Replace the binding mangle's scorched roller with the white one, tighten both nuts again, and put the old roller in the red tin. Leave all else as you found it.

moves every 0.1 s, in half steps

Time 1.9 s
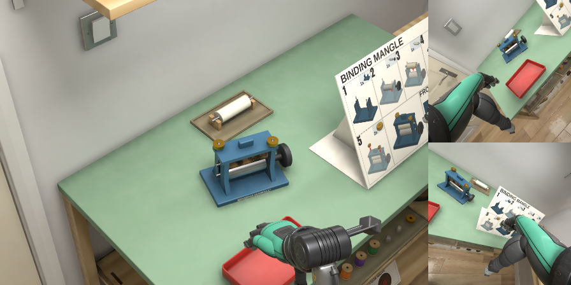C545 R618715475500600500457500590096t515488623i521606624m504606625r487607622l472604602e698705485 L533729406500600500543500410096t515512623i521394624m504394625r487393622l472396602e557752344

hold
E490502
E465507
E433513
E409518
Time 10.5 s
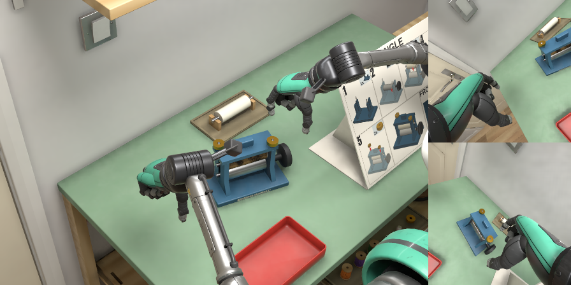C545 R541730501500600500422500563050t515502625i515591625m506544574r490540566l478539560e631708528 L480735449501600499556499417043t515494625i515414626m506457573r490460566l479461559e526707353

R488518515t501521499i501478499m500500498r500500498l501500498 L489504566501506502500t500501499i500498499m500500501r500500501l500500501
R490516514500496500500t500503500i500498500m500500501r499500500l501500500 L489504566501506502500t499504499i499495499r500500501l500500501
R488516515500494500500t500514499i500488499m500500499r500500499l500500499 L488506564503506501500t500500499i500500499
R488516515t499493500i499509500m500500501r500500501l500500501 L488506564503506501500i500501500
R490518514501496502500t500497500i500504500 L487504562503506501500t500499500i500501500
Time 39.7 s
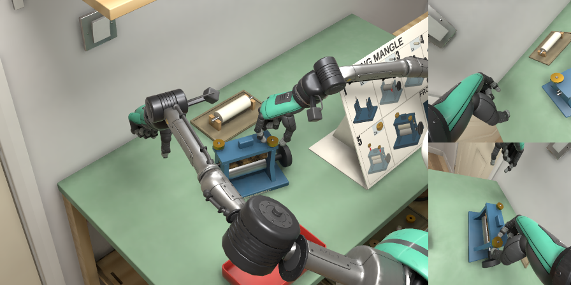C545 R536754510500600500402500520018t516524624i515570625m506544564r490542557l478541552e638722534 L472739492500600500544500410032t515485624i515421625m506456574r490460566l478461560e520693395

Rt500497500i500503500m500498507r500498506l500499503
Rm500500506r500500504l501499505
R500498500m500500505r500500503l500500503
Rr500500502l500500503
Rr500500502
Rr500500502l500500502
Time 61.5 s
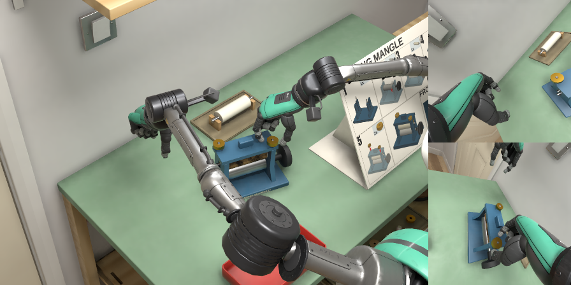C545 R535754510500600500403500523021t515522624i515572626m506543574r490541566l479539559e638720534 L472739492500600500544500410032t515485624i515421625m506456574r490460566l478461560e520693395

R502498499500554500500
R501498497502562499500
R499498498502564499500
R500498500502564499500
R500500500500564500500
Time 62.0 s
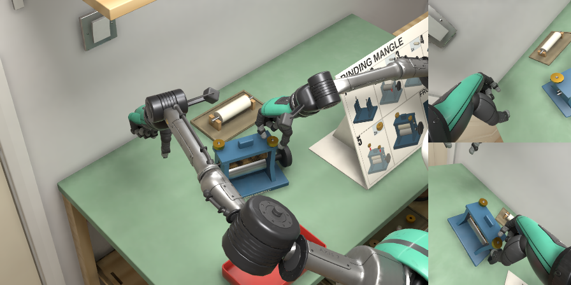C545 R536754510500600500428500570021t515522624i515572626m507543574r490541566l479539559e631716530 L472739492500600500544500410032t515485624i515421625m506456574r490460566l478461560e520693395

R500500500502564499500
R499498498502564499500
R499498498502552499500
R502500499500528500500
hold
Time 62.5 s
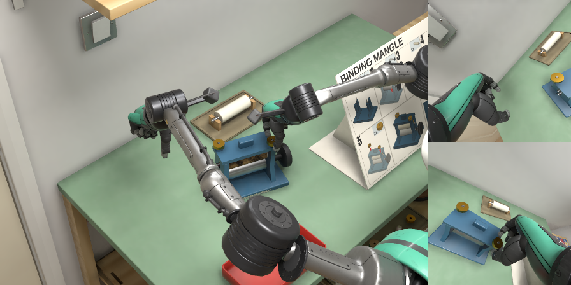C545 R535754510500600500468500595021t515522624i515572626m507543574r490541566l479539559e621713523 L471739492500600500544500410032t515485624i515421625m506456574r490460566l478461560e520693395

hold
R500498500
hold
hold
hold
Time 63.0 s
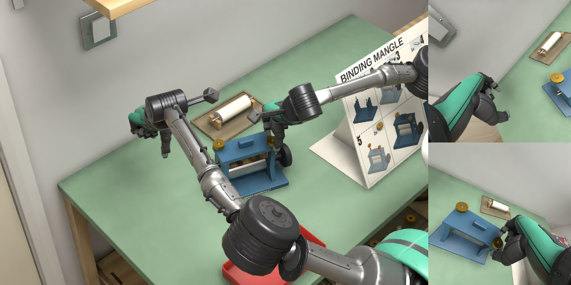C545 R535754510500600500468500595021t515522624i515572626m507543574r490541566l479539559e621713523 L472739492500600500544500410032t515485624i515421625m506456574r490460566l478461560e520693395

hold
Rt500505500i500494500
hold
Rt500505500i500494500
Rt500504500i500494500
Rt500500499i500497500
Rt501504499i501494498m500500499l500500499
Rt501509498i502490497m500500497r500500497l501500498
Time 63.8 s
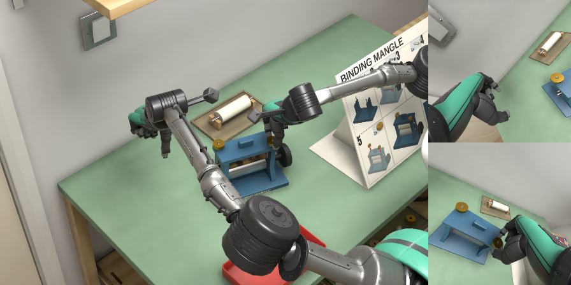C545 R535754510500600500468500595013t515526624i515566626m507544574r490541566l479539559e621713523 L472739492500600500544500410032t515485624i515421625m506456574r490460566l478461560e520693395

Rt501511497i502488496l501501497
Rm500500497r500500497
Rt500511498i501488497m500500497r500500497l501500497
Rt500507499i501492498m500500497r500500497l500500498
Rt500504500i500495499m500500497r500500497l500500498
Rt500504499m500500497l500501498
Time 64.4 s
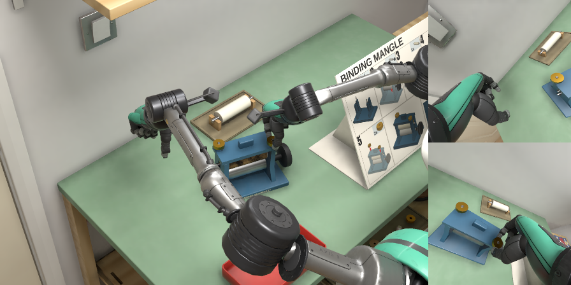C545 R535754510500600500468500595013t515527624i515566625m507544568r490541560l479540554e621713523 L472739492500600500544500410032t515485624i515421625m506456574r490460566l478461560e520693395

Rr500501498l500501499
Rr500501499
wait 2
Rt500505499i501493498
hold
Rt500506499
Rm500501499
Ri501492499l500500499
Ri501492498r499501499
Rt500507498m500500499l500501499
hold
Rr500501499
Ri501491498m500500499
hold
Rr500500499
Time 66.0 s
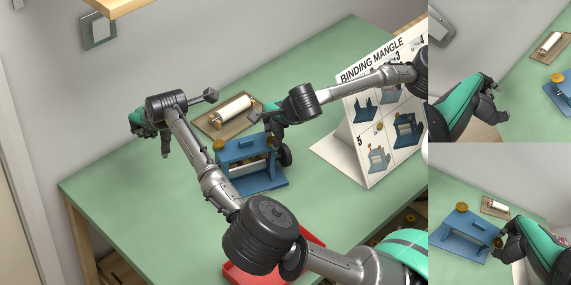C545 R535754510500600500468500595013t515527624i515566625m507544564r490543557l478541552e621713523 L472739492500600500544500410032t515485624i515421625m506456574r490460566l478461560e520693395

R502498499500488500500l500500499
R502498499500464500500
R502498499500444500500
R503498501500438500500i501492498
R503500501500436500500i501491498
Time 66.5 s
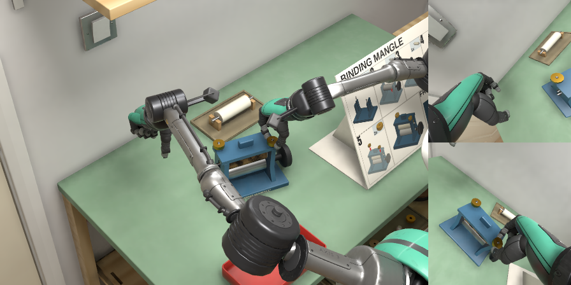C545 R535754510501600500434500575013t517527624i515565625m507544564r490543557l478541551e628714528 L472739492500600500544500410032t515485624i515421625m506456574r490460566l478461560e520693395

R502500499498436501500t499509498i502490497
R502498499498436501500t499510498i502489497m500501499
R503498501498436501500t499511498i502488497
R501498502498436501500r500501499
R500498500498446501500
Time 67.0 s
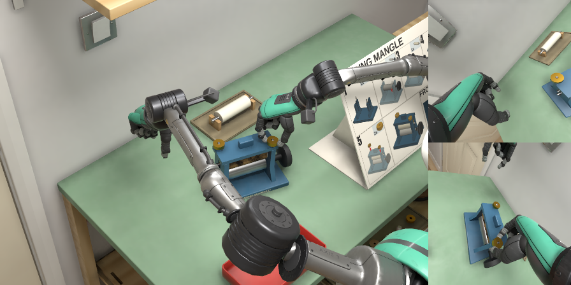C545 R535754510501600500405501532012t517528624i515565625m507545563r490543556l478541551e637719534 L472739492500600500544500410032t515485624i515421625m506456574r490460566l478461560e520693395

hold
R501500502500492500500t498509497i501490497
Rt498505498i501494498
Rt498504499i501495499m500499501r500499501l501500501
R500498500m500499502r500499502
Rm500499503r500499502l501499502
R502496499r500499502
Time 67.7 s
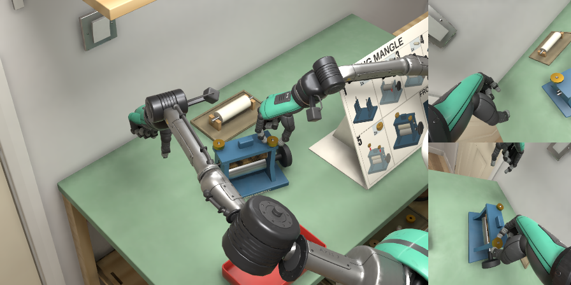C545 R535754510501600500402501520013t516527624i515565626m507544565r490542558l479541553e638720534 L472739492500600500544500410032t515485624i515421625m506456574r490460566l478461560e520693395

hold
R501496502
R501496502
R501494502t499506498i501493498
Rt499507498i501492498r500500499
R500500500t500509498i501491497m500500499r500501498l500501499
R502500499t500510498i501490497m500501498
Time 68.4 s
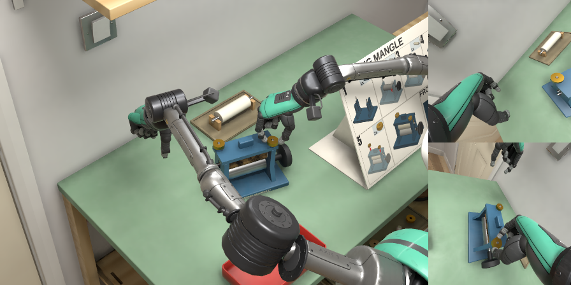C545 R535753510501600500402501520012t515527624i516565625m507544566r490542558l479541553e638720534 L472739492500600500544500410032t515485624i515421625m506456574r490460566l478461560e520693395

Rr500501498l500501498
Rm500501498
Rt501509498
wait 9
R500500500
hold
hold
Rt501506499i501494499
Rt500501500i500498500
Rt500499500i500501500
Rt500499500i500501500
Rt500498500i500502500
Rt500498500i500502500
Rt500496500i500504500
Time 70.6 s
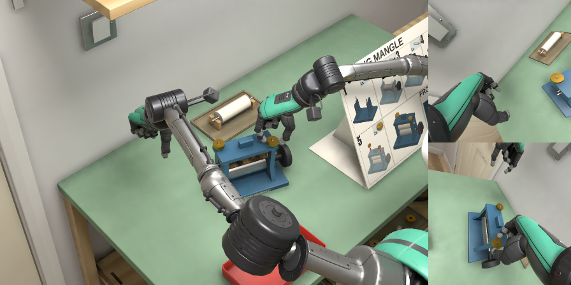C545 R535753510501600500402501520017t514525624i515568626m507545563r490543556l478542551e638720534 L472739492500600500544500410032t515485624i515421625m506456574r490460566l478461560e520693395

Ri500504500m500499503r500499502l500499501
Rm500499506r500497504l500499503
Rr500498506l500499503
Rt501500500m499500506r500500504l501499505
Rm499499505r500500503l500499503
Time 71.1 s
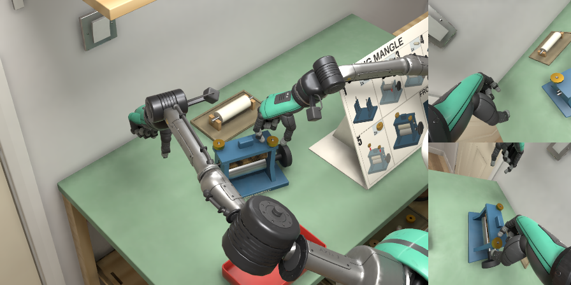C545 R535753510501600500402501520021t514522624i515572626m507544570r490541562l478540555e638720534 L472739492500600500544500410032t515485624i515421625m506456574r490460566l478461560e520693395

Rm500499504r500500502l500500503
Rm500500502r500499503l500500502
Rm500500501r500500502
Rr500500502l501499502
Rm500500501
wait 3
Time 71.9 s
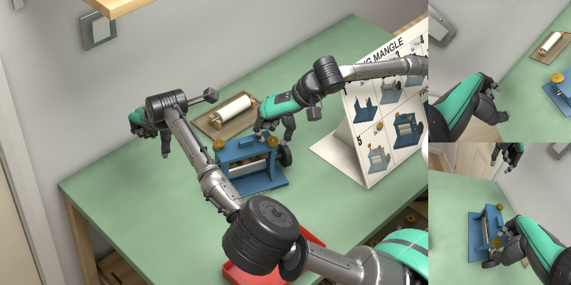C545 R535753510501600500402501520021t515522624i515572626m506543574r490540566l479539559e638720534 L472739492500600500544500410032t515485624i515421625m506456574r490460566l478461560e520693395

R502498499500508500500
R502498499500530500500
R502500499500552500500
R500500500500562500500
R499498498502564499500
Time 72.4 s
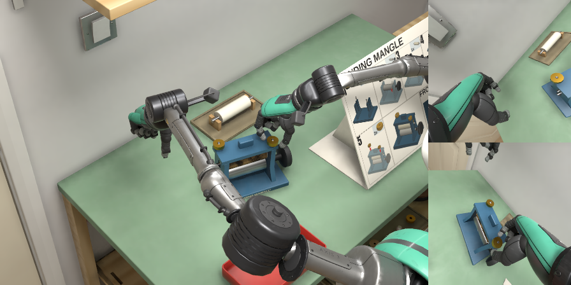C545 R536753510500600499413501549021t515522624i515572626m506543574r490540566l479539559e635717532 L472739492500600500544500410032t515485624i515421625m506456574r490460566l478461560e520693395

R500498500502564499500
R500500500502564499500
R500500500502564499500
R499498498502564499500
R501498497500556500500
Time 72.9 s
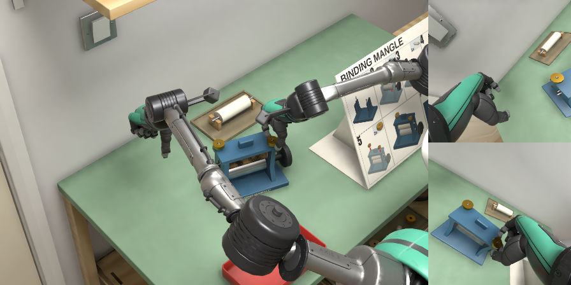C545 R536753510500600500460500592021t515522624i515572626m506543574r490540566l479539559e624713525 L472739492500600500544500410032t515485624i515421625m506456574r490460566l478461560e520693395

R501500497500532500500
hold
hold
R501498502
hold
hold
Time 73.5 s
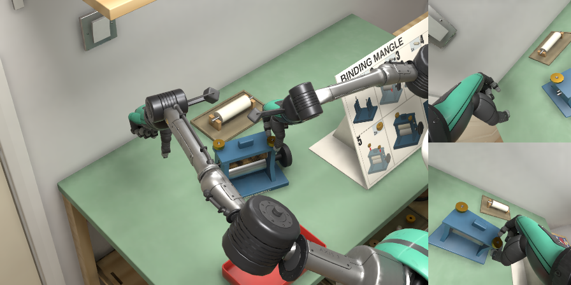C545 R536753510500600500468500595021t515522624i515572626m506543574r490540566l479539559e621713523 L472739492500600500544500410032t515485624i515421625m506456574r490460566l478461560e520693395

hold
Rt500504500i500495500
Rt500505500i500494500
R502500499i500494500
Rt500504500i500494500
Rt500504500i500499499
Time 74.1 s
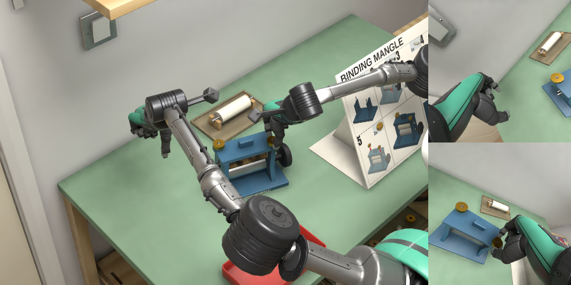C545 R536753510500600500468500595013t515527625i515567626m506543574r490540566l479539559e621713523 L472739492500600500544500410032t515485624i515421625m506456574r490460566l478461560e520693395

Rt499500500i500496499
Rt500504499i501492498m500500499r500500499l500500499
Rt500508497i501488497m500500497r500500497l500500498
Rt501511497i502486496l500500497
Rm500500497r500500497
Rm500500497r500500497l501501497
Rm500500497
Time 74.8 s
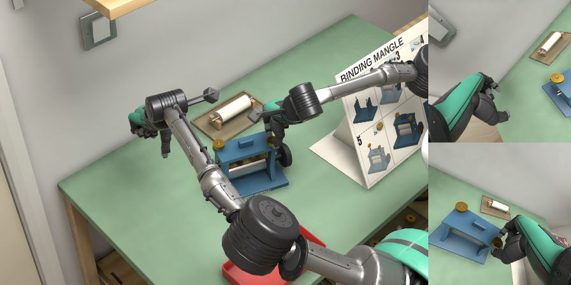C545 R536753510500600500468501595011t516528624i515565625m506544570r491540562l479539556e621713523 L472739492500600500544500410032t515485624i515421625m506456574r490460566l478461560e520693395

Rm500500497r500500497l501501498
Rm500500497r500500497l500500498
R500498500
Rm500500497r499501497l500500498
Rt500509498m500500497l500501498
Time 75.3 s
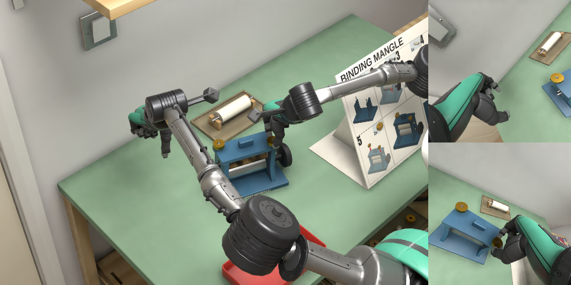C545 R536753510501600500468501595011t515528624i515565625m507544565r490541558l479540552e621713523 L472739492500600500544500410032t515485624i515421625m506456574r490460566l478461560e520693395

Rt500506499i501491498
Rt500504499i501494499m500501499r500502500l500501500
Rt500504499m500501501r500501501l500500501
Rm500500502r500501502l500500502
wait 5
R502498499500492500500
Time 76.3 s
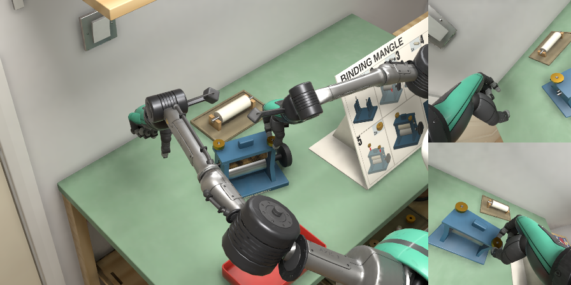C545 R536753510501600500468501595013t515527624i516565626m507544565r490542559l478541553e621713523 L472739492500600500544500410032t515485624i515421625m506456574r490460566l478461560e520693395

R502498499500470500500
R502498499500448500500
R502500499500438500500
R500498500500436500500i501492498m500500501
R500498500498436501500t500506499i501491498
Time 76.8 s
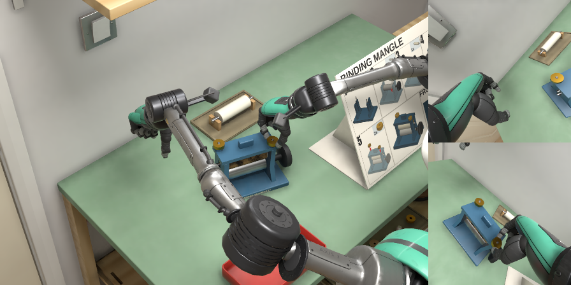C545 R536753510501600500427501568013t516527624i516565626m507544566r490542559l478541553e630714529 L472739492500600500544500410032t515485624i515421625m506456574r490460566l478461560e520693395

R502500499498436501500t500507499i501490498m500501500r500500499
R502500499498436501500t500509498i501490497m500501498l500500499
R502498499500436500500t500510498i501488497r500501498l500501498
R502498499500444500500t500510497i502487496m500500498
R502500499498468501500r500501498
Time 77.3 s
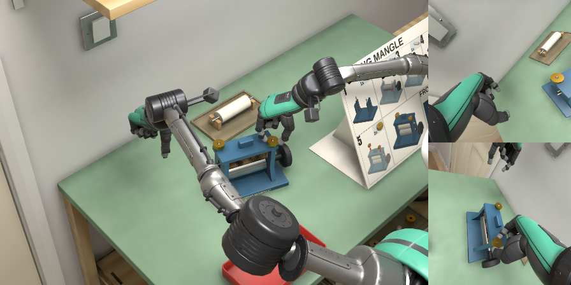C545 R536753510501600501402501521012t515528624i515565626m507545564r490543557l478542552e638719534 L472739492500600500544500410032t515485624i515421625m506456574r490460566l478461560e520693395

Rt500510497m500500499
R502498499
R502498499500500500500
hold
hold
hold
hold
R502496499
hold
hold
R502494499
hold
R502498499
hold
R502498499
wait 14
Rt501507499i501492498
Rt500502500i500498500
Rt500499500i500501500
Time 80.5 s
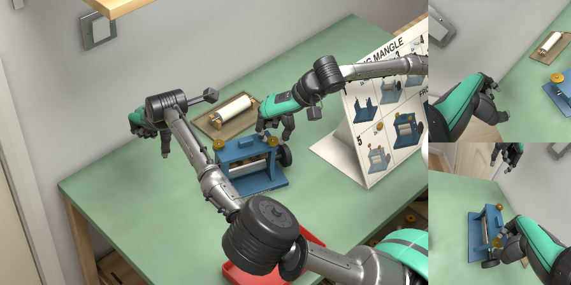C545 R536753510500600500402500520014t515527624i515566626m507545563r490543556l478542551e639719534 L472739492500600500544500410032t515485624i515421625m506456574r490460566l478461560e520693395

Rt500499500i500501500
Rt500498500i500501500
Rt500497500i500502500
Rt500495500i500506500m500499503r500499502l500499501
Rt500497500i500505499m500500506r500500504l501498505
R500500500m500499507r500499504l500499503
Rm499500506r500497504l501498503
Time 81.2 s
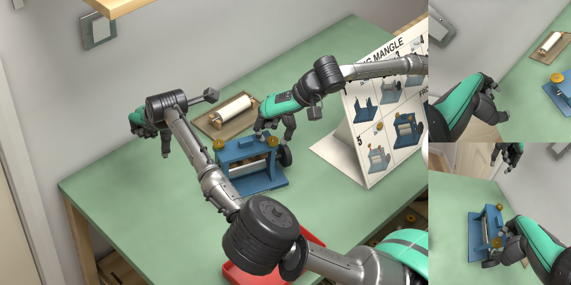C545 R536753510500600500402500520021t515522624i515572625m507544569r490543560l478540555e639719534 L472739492500600500544500410032t515485624i515421625m506456574r490460566l478461560e520693395

Rm499500505r500498504l501498503
Rr500499505
Ri500499500m500500502l500500502
Rl500500501
Rl500500501
Rl500500501
Rl500501501
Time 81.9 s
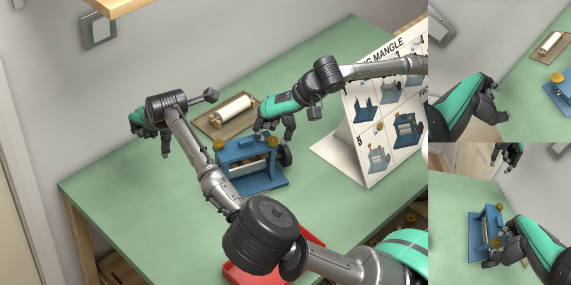C545 R536753510500600500402500520021t515522624i515572625m506543574r490540566l479539559e639719534 L472739492500600500544500410032t515485624i515421625m506456574r490460566l478461560e520693395

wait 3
Rt500503500i500497500
Rt500505500i500496500
hold
Rt500504500i500496500
Rt500504500i500496500
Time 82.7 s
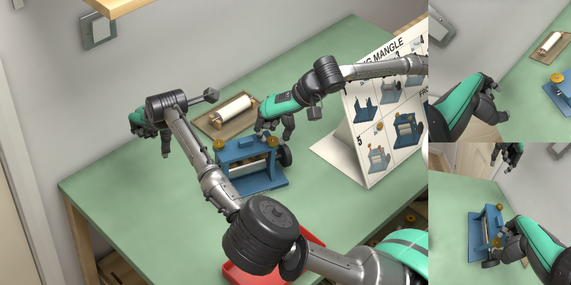C545 R536753510500600500402500520014t515527624i515568625m506543574r490540566l479539559e639719534 L472739492500600500544500410032t515485624i515421625m506456574r490460566l478461560e520693395

Rt500499500i500496500
Ri500496500
Rt500504499i500498499
Rt501509498i501494498m500500498r500500498l500500498
Rt501510498i501494498m500500497r500500497l501500497
Rm500500497
Ri500493498m500500497r500500497l501501497
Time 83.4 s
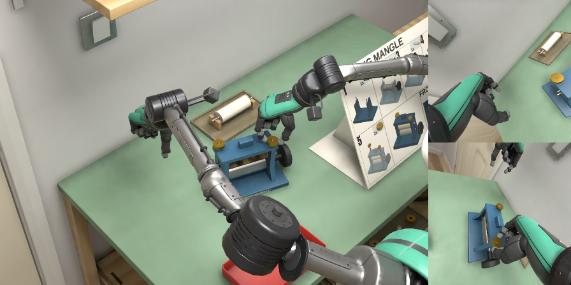C545 R536753510500600500402500520012t515528624i516566625m506544571r490540563l479539557e639719534 L472739492500600500544500410032t515485624i515421625m506456574r490460566l478461560e520693395

Rm500500497r500500497
Rm500500497l500500498
Rt500509498m500500497r500500497l500500498
Rm500500497l500500498
Rm500500497r500501497l500501498
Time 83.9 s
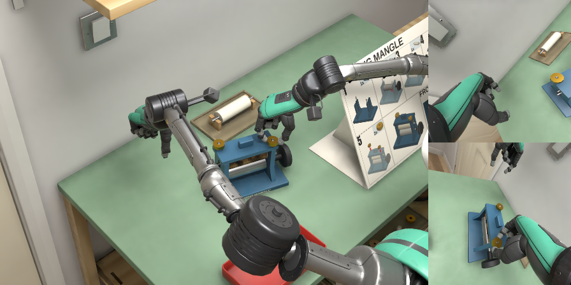C545 R536753510500600500402500520012t515528624i515565625m506544566r490540559l479540553e639719534 L472739492500600500544500410032t515485624i515421625m506456574r490460566l478461560e520693395

Ri501492499m500500497l500501498
Rm500501498
Rt501510498i502492498m500501498r499501499l500501499
hold
Ri502491497r499501499
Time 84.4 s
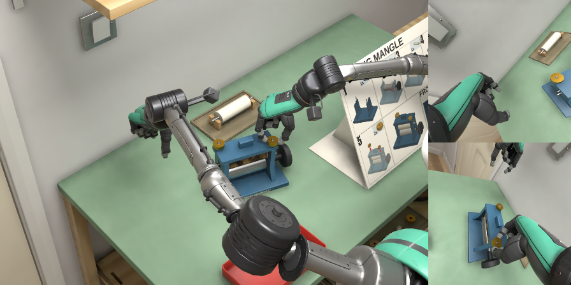C545 R536753510500600500402500520012t515528624i516565625m506545563r490542557l478542551e639719534 L472739492500600500544500410032t515485624i515421625m506456574r490460566l478461560e520693395

Rr500502499
Rt501511497
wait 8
Rt500507498i500494498
Rt500502500i500499500
Rt500499500i500501500
Rt500499500i500501500
Rt500498500i500502500
Rt500498500i500503500
Rt500497500
Rt500497500m500499502r500499502l500499501
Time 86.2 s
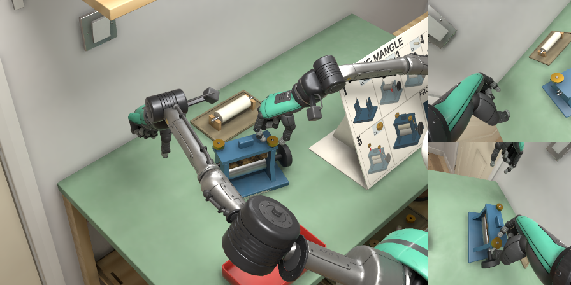C545 R535753510500600500402500520018t515524624i515570625m506545563r490543556l478542551e639719534 L472739492500600500544500410032t515485624i515421625m506456574r490460566l478461560e520693395

Ri500501500m500499506r500498503l500498504
Ri500501500r500498507l501497504
Rt500499500m500500506r500500504l501499505
Ri500501500m500500506r500499503
Rm500500505r500500502l500500503
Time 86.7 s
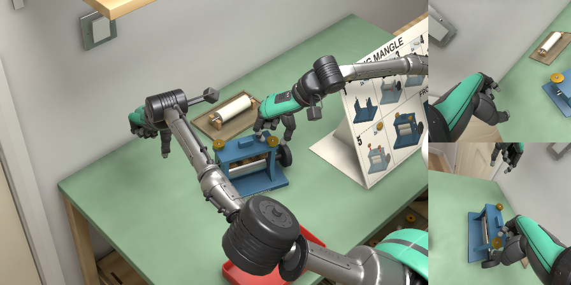C545 R536753510500600500402500520020t515522624i515571625m506543572r490541562l479539557e639719534 L472739492500600500544500410032t515485624i515421625m506456574r490460566l478461560e520693395

Rm500500502r500500502
Rm500500501r500500502l500500502
Rm500500501r500500502
hold
Rr500499501
Rr500499501
hold
R500500500500508500500
R502500499500530500500
